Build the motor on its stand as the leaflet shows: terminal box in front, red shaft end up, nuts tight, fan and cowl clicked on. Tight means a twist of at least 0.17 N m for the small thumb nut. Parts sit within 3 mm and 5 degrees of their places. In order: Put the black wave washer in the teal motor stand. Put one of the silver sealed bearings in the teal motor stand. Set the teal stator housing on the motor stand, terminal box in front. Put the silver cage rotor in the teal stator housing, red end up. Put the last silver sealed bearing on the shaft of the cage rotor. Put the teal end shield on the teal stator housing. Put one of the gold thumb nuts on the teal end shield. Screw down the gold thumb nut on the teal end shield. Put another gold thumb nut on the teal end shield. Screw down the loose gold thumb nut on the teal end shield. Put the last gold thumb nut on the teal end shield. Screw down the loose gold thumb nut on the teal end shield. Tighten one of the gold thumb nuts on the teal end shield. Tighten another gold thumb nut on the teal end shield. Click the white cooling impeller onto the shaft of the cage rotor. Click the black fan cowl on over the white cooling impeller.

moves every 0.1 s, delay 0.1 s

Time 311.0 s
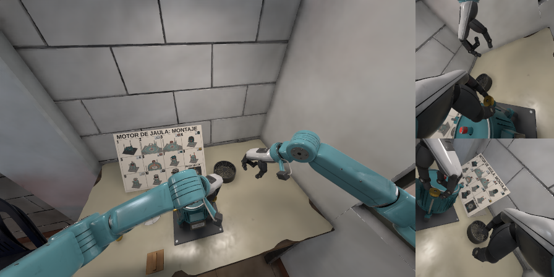C539 R542612336500600500431500573023t515520624i515573626m506543574e613579272 L505619313499600500448500415011t515471623i515434625m507456570e426599276

Lt498491498i502510498
Lt497491498i503510498
Lt497490498i504511497
Lt496490498i505511497
Lt496489498i505512497
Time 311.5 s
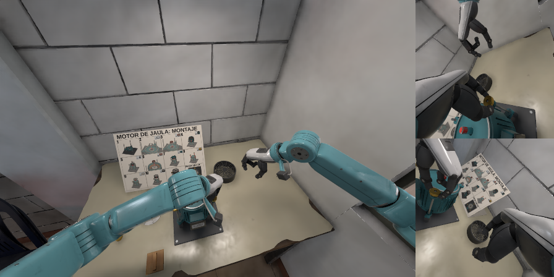C539 R542612336500600500431500573023t515520624i515573626m506543574e613579272 L505619313500600500448500415009t512470624i518435626m507456570e426599275

Lt497488498i504512497
Lt498487498i502513497
Li500513497
Lt496498500i502503500
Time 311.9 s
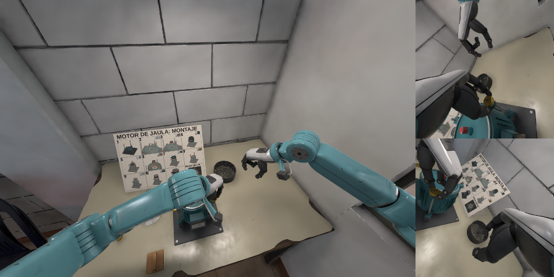C539 R542612336500600500431500573023t515520624i515573626m506543574e613579272 L505619313500600500448500414004t505466624i526438626m507456570e426599275

Lt495501500i503500499
Lt495503500i504498499
Lt498504500i501497500
Lt504508500i495494500
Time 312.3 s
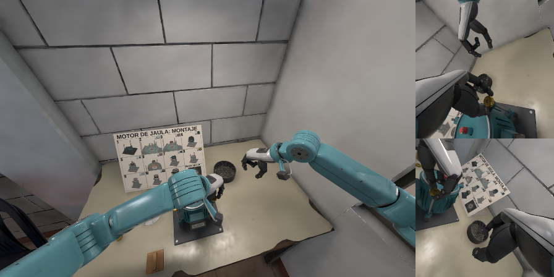C539 R542612336500600500431500573023t515520624i515573626m506543574e613579272 L505619313500600500448500415002t500465624i530439625m507456570e426599276

Lt511510500i489493500
Lt514509500i486494500
Lt511503500i490499500
Lt505495499i495505499
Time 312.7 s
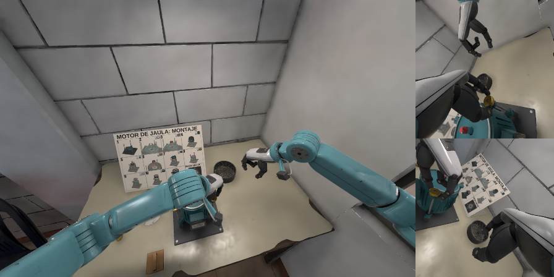C539 R542612336500600500431500573023t515520624i515573626m506543574e613579272 L504619313499600500448500415015t510474624i520432625m507456570e426599276

Lt502490498i499511498
Lt501488498i501512498
Lt499491498
Lt498491499i503510498
Lt497491498i504510497
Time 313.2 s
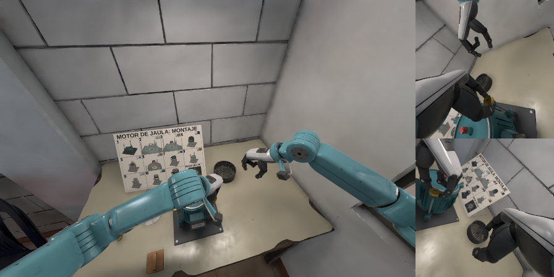C539 R542612336500600500431500573023t515520624i515573626m506543574e613579272 L505619313500600500448500415009t514470623i515435625m507456570e426599275

Lt496490498i505511497
Lt496489498i505511497
Lt496488498i504512497
Lt498488498i503513497
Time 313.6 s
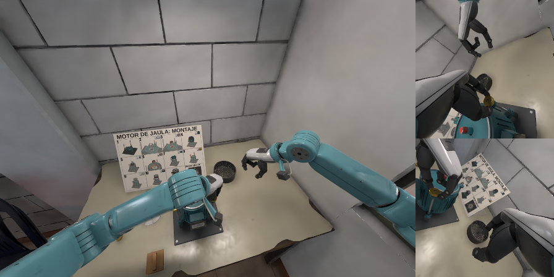C539 R542612336500600500431500573023t515520624i515573626m506543574e613579272 L505619313500600500448500415008t509469624i521436626m507456570e426599275

Lt499488498i501513497
hold
Lt496500500i503502499
Lt494502500i504499499
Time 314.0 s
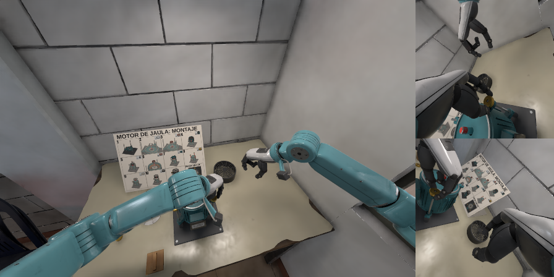C539 R542612336500600500431500573023t515520624i515573626m506543574e613579272 L505619313500600500448500414002t503465624i527439626m507456570e426599275

Lt496504501i503498500
Lt502507500i498495500
Lt509510500i491493500
L499502500t514510500i486493500
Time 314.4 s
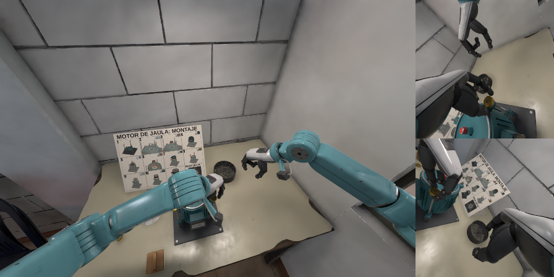C539 R542612336500600500431500573023t515520624i515573626m506543574e613579272 L505619313500600500448500415004t500466624i530437625m507456570e426599276

Lt513506500i488497500
Lt507498500i493503500
Lt503492499i498509499
Lt501488498i500512498
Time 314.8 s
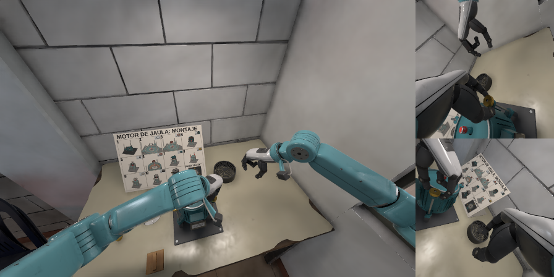C539 R542612336500600500431500573023t515520624i515573626m506543574e613579272 L504620313499600500448500415015t515474624i516432625m507456570e426599275

Lt499490498i502511498
Lt498491498
Lt497491498i503510497
Lt497490498i504511497
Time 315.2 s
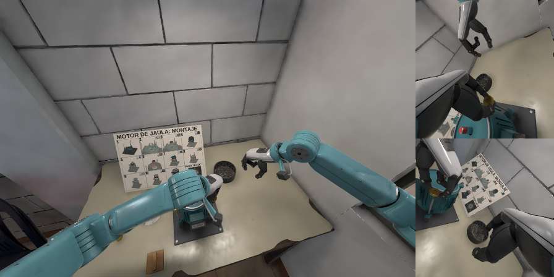C539 R542612336500600500431500573023t515520624i515573626m506543574e613579272 L505620313500600500448500415009t514470624i516435626m507456570e426599275

Lt496490498i505511497
Lt496488498i505512497
Lt497488498i504512497
Lt498488498i502513497
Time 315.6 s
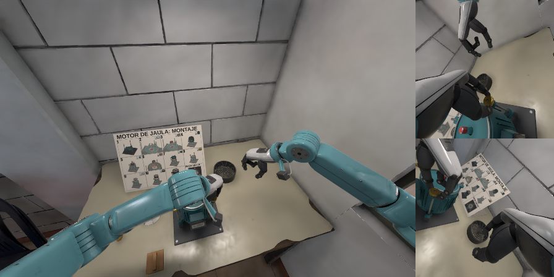C539 R542612336500600500431500573023t515520624i515573626m506543574e613579272 L505620313500600500448500414007t508468624i522436626m507456570e426599275

Lt500488498
Lt496499500i502503500
Lt494502500i503500500
Lt494503500i504499500
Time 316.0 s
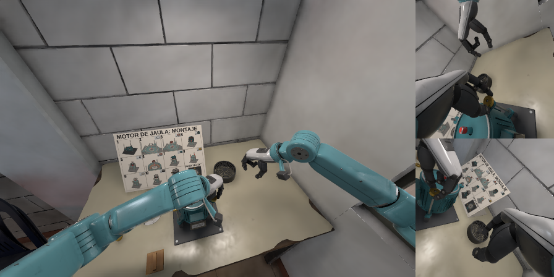C539 R542612336500600500431500573023t515520624i515573626m506543574e613579272 L505619313500600500448500414002t504465624i528440626m507456570e426599275

Lt497505499i500496499
Lt503508499i494493499
Lt509510500i488492500
Lt511509500i486494500
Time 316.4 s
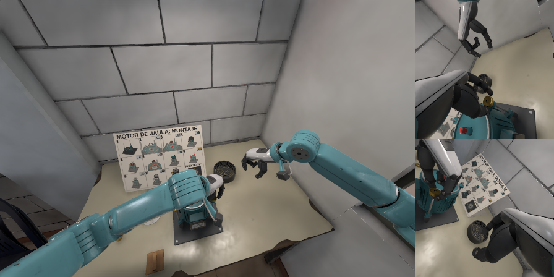C539 R542612336500600500431500573023t515520624i515573626m506543574e613579272 L505619313500600500448500415006t504467624i529436625m507456570e426599275

Lt509502500i491500500
Lt505494499i496507499
Lt502489498i500512498
Lt499489498i501512498
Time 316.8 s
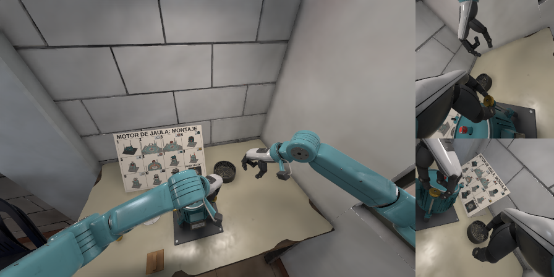C539 R542612336500600500431500573023t515520624i515573626m506543574e613579272 L504620313500600500448500415013t515473624i515433625m507456570e426599275

Lt498491498i502510498
Lt498491498i503510498
Lt497490498i504510497
Lt497490498i505511497
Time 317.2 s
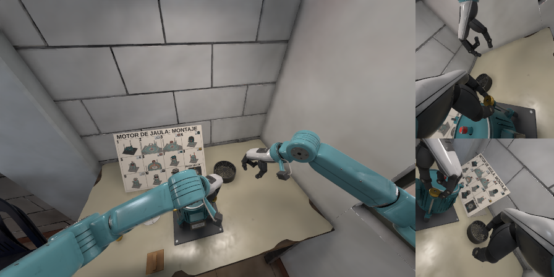C539 R542612336500600500431500573023t515520624i515573626m506543574e613579272 L504620313500600500448500415009t513470624i516435626m507456570e426599275

Lt496489498i504511497
Lt497488498i504512497
Lt498488498i503512497
Lt499488498i501513497
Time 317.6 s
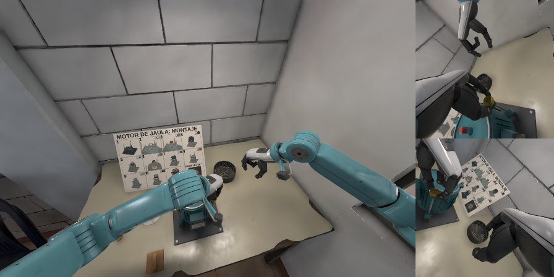C539 R542612336500600500431500573023t515520624i515573626m506543574e613579272 L505619313500600500448500415006t507467624i523437626m507456570e426599275

Lt496498500i502503500
Lt495501500i503501500
Lt494503500i504499500
Lt496504500i502497500
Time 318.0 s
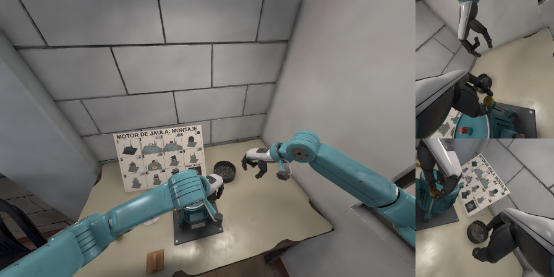C539 R542612336500600500431500573023t515520624i515573626m506543574e613579272 L505619313500600500448500415002t503465624i528440626m507456570e426599275

Lt500508500i496494500
Lt507510500i490493500
Lt511510500i486494500
Lt510504499i489498499
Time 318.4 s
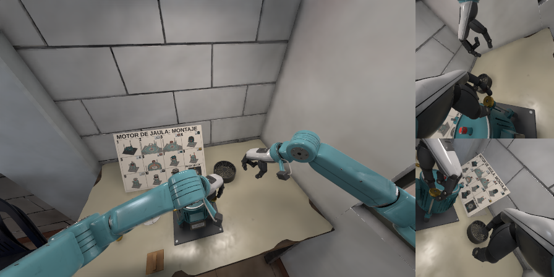C539 R542612336500600500431500573023t515520624i515573626m506543574e613579272 L505620313500600500448500415010t505470624i526434626m507456570e426599275

Lt506497499i494504499
Lt503491498i499510498
Lt502488498i501512498
Lt499491498
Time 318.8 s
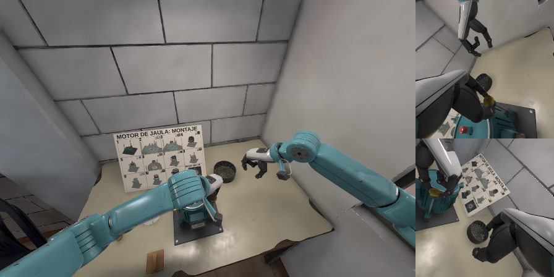C539 R542612336500600500431500573023t515520624i515573626m506543574e613579272 L504620313500600500448500415011t515471623i515434625m507456570e426599275

Lt498491499i503510498
Lt497491498
Lt497490498i505511497
Lt497489498i505511497
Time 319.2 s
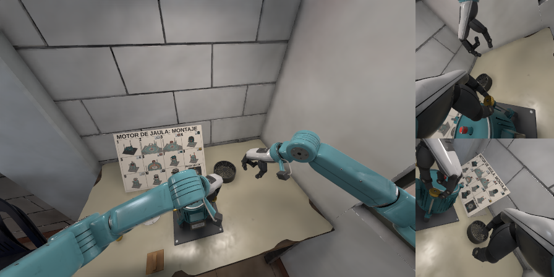C539 R542612336500600500431500573023t515520624i515573626m506543574e613579272 L504619313500600500448500415009t512469624i517435626m507456570e426599275

Lt497489498i505512497
Lt498488498i503513497
Lt499488498i501513497
Li500512497
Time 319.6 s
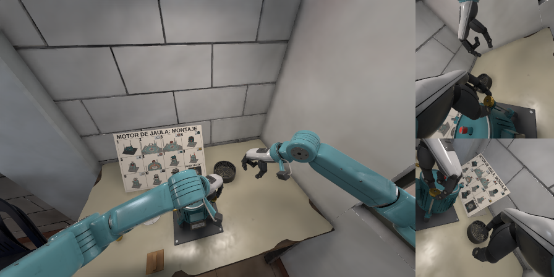C539 R542612336500600500431500573023t515520624i515573626m506543574e613579272 L505619313500600500448500415004t505466623i526438626m507456570e426599275

Lt497500501i503502500
Lt495502501i504499500
Lt495504500i503498500
Lt499506500i499495500
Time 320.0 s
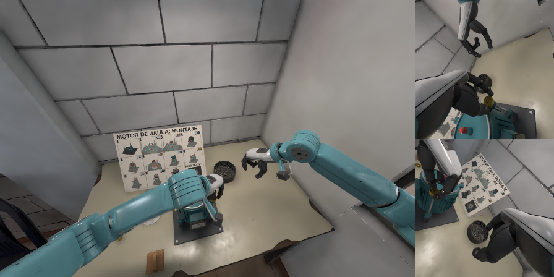C539 R542612336500600500431500573023t515520624i515573626m506543574e613579272 L505619313500600500448500415002t501465624i530439626m507456570e426599276

Lt506509500i492493500
Lt512510500i487493500
Lt513508500i487495500
Lt509501499i492501499
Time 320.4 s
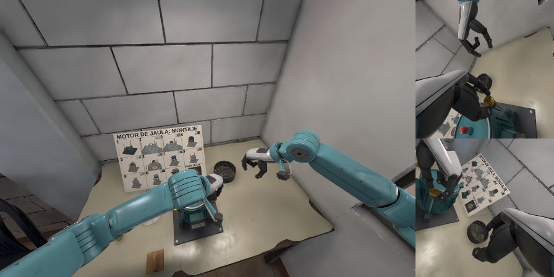C539 R542612336500600500431500573023t515520624i515573626m506543574e613579272 L505619313499600500448500415014t509473624i521432626m507456570e426599276

Lt504493499i497508499
Lt502488498i500512498
Lt499490498i502512498
Lt498491498
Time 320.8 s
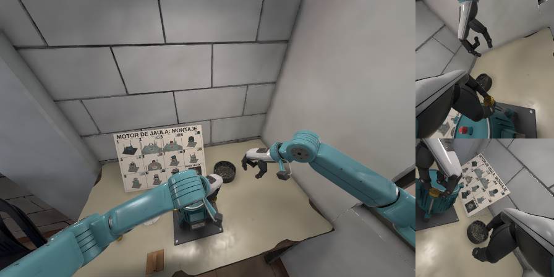C539 R542612336500600500431500573023t515520624i515573626m506543574e613579272 L504620313500600500448500415009t515470623i515435626m507456570e426599275

Li503510497
Lt497490498i504511497
Lt496490498i505511497
Lt496489498i505512497
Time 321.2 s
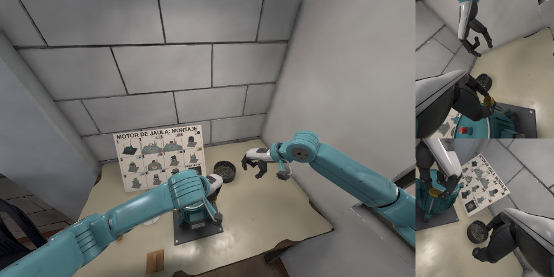C539 R542612336500600500431500573023t515520624i515573626m506543574e613579272 L505620313500600500448500415009t512469624i519435626m507456570e426599275

Lt497488498i504513497
Lt498488499i502513497
Lt500488499i500513497
Lt497498500i502503499
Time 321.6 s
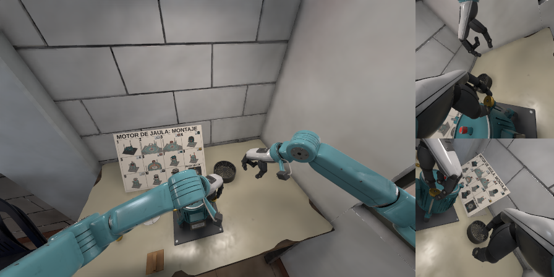C539 R542612336500600500431500573023t515520624i515573626m506543574e613579272 L505619313500600500448500415003t504465624i527439626m507456570e426599275

Lt495501500i503500500
Lt494503499i504499499
Lt496505500i501497500
Lt502508500i495494500
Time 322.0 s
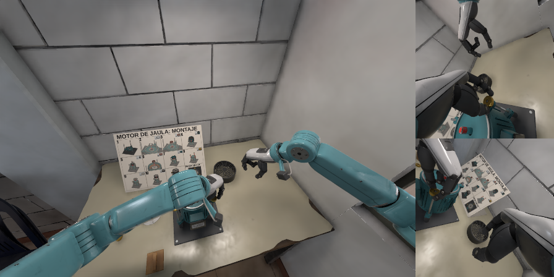C539 R542612336500600500431500573023t515520624i515573626m506543574e613579272 L505619313500600500448500415002t503465624i531439625m507456570e426599275

Lt508510500i488492500
Lt511509500i486494500
Lt509503499i490499500
Lt505496499i495505499
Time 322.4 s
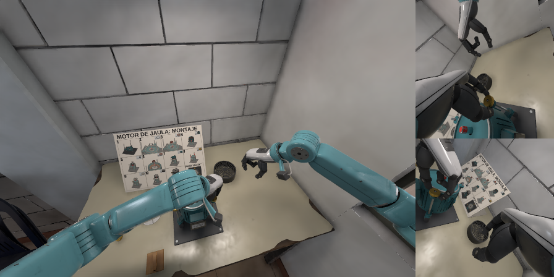C539 R542612336500600500431500573023t515520624i515573626m506543574e613579272 L504620313500600500448500415015t512474624i518431626m507456570e426599275

Lt503490498i500511498
Lt501488498i501512498
Lt499491498i502511498
Lt498491498
Lt497491498i504510497
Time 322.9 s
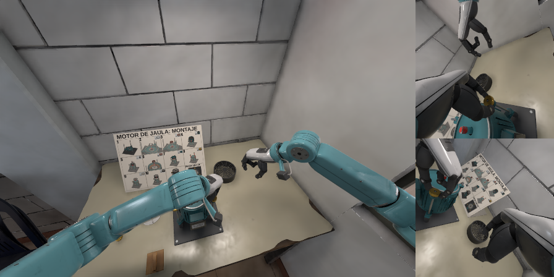C539 R542612336500600500431500573023t515520624i515573626m506543574e613579272 L505620313500600500448500415009t514470624i515435626m507456570e426599275

Lt496490498i504511497
Lt496489498i505511497
Lt496488498i504512497
Lt497488498i503513497
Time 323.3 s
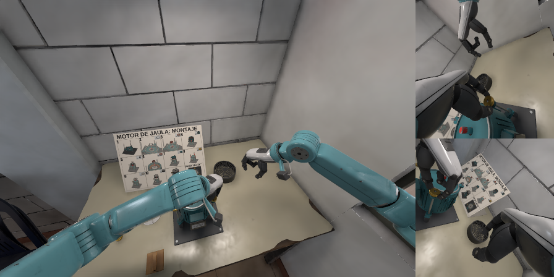C539 R542612336500600500431500573023t515520624i515573626m506543574e613579272 L505619313500600500448500415008t509469624i520436626m507456570e426599275

Lt499488498i502513497
Li500513497
Lt496500500i503502499
Lt494502500i504499500
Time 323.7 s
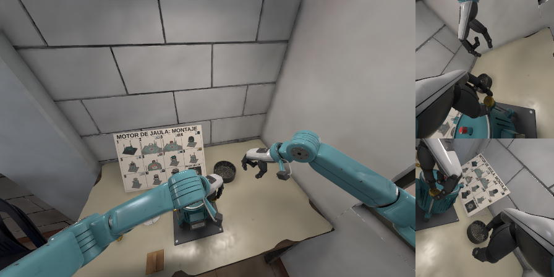C539 R542612336500600500431500573023t515520624i515573626m506543574e613579272 L505619313500600500448500414002t504465624i528440626m507456570e426599275

Lt495503500i503497500
L499501501t499507500i498494500
Lt506509500i491493500
Lt511509500i486493500
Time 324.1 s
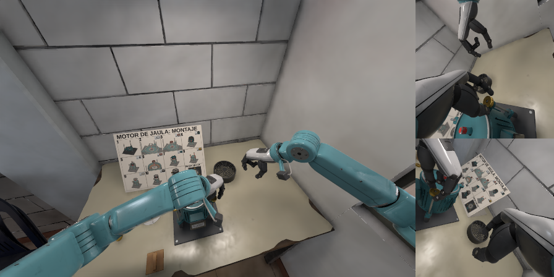C539 R542612336500600500431500573023t515520624i515573626m506543574e613579272 L505619313500600500448500415004t503466624i531437626m507456570e426599275

Lt511506500i488497500
Lt507499499i493503499
Lt503492498i498509498
Lt501488498i500512498
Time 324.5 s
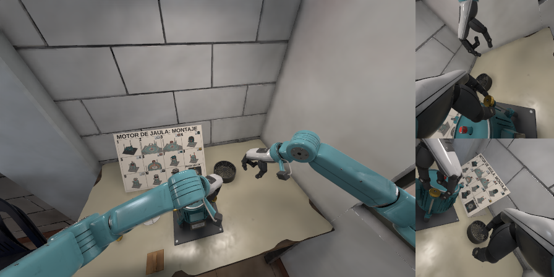C539 R542612336500600500431500573023t515520624i515573626m506543574e613579272 L504620313499600500448500415015t515474624i516432625m507456570e426599275

Lt498490498i501511498
Li502510498
Lt497491498i503510498
Lt497490498i505510498
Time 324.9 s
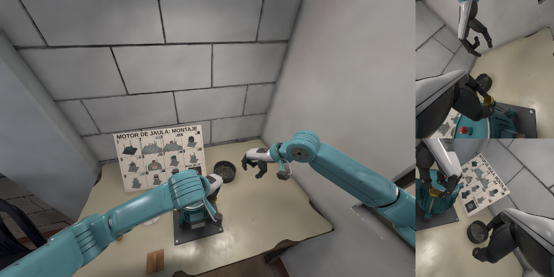C539 R542612336500600500431500573023t515520624i515573626m506543574e613579272 L504620313500600500448500415009t514470624i516435625m507456570e426599275

Lt496489498i505511497
Lt496488498i505512497
Lt497488498i503512497
Lt499488498i502512497
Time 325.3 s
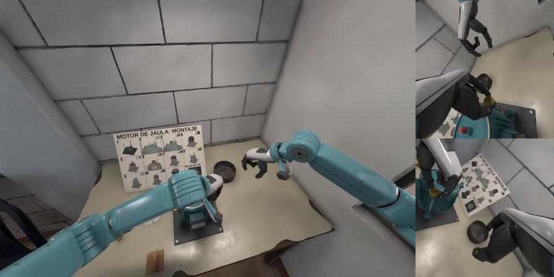C539 R542612336500600500431500573023t515520624i515573626m506543574e613579272 L505620313500600500448500415006t507467624i523437626m507456570e426599275

Lt500488498i500512497
Lt496499500i503503500
Lt494502500i504500500
Li504498500
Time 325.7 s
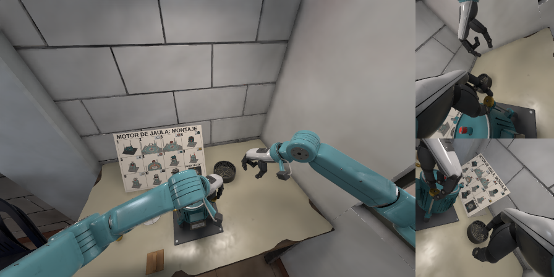C539 R542612336500600500431500573023t515520624i515573626m506543574e613579272 L505620313500600500448500414002t504465624i529440626m507456570e426599275

Lt497505499i500496499
Lt503509500i494493500
Lt509510500i488493500
Lt511509500i486495500
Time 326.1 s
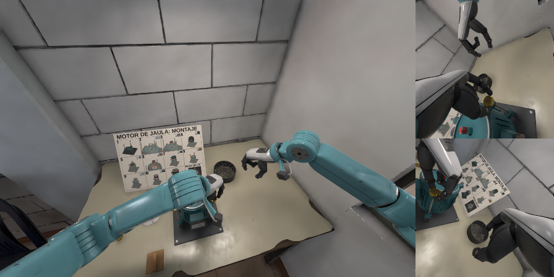C539 R542612336500600500431500573023t515520624i515573626m506543574e613579272 L504620313500600500448500414009t505469624i527434626m507456570e426599275

Lt509501499i491500499
Lt504494499i496506499
Lt502489498i500511498
Lt499489498i501512498
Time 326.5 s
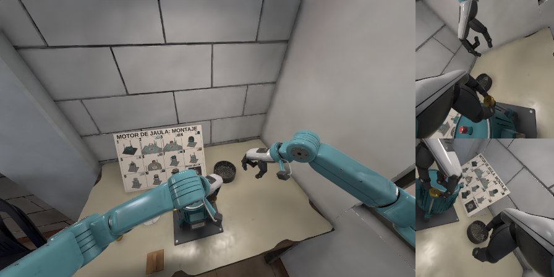C539 R542612336500600500431500573023t515520624i515573626m506543574e613579272 L504620313499600500448500415011t515471623i515434625m507456570e426599275

Li502510498
Lt498491498i503510498
Lt497491498i504510497
Lt496490498i504511497
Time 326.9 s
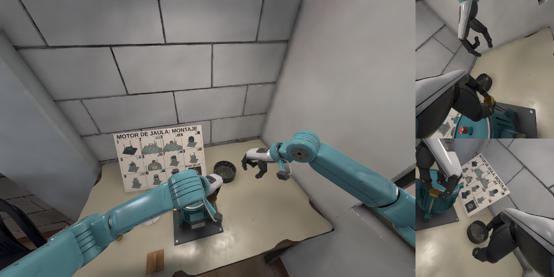C539 R542612336500600500431500573023t515520624i515573626m506543574e613579272 L504620313500600500448500414009t513470623i517435626m507456570e426599275

Lt496489498i504511497
Lt497488498i504512497
Lt498488498i503513497
Lt500488498i502513497
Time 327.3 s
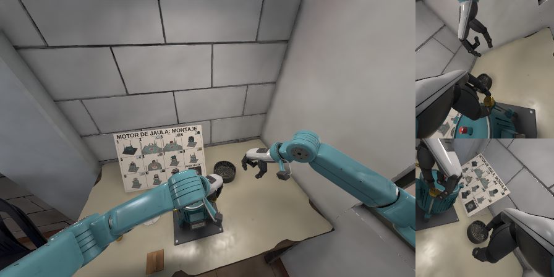C539 R542612336500600500431500573023t515520624i515573626m506543574e613579272 L505620313500600500448500415005t505467623i524437625m507456570e426599275

Lt497498500i503503500
Lt495500500i503500500
Lt494502500i504498500
Lt495504500i501497500
